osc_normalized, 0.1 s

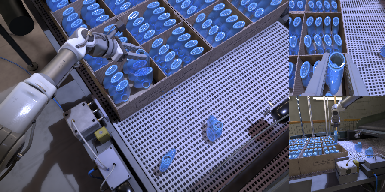R 762 246 923, 72 -10 -69, -14 -99 0, 29. Camera 511 -175 1622, 22 36 -91, 82 -57 -2

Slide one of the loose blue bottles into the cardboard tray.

[-0.065, 0.174, -0.016, -0.001, 0.001, 0.039, 0.43]
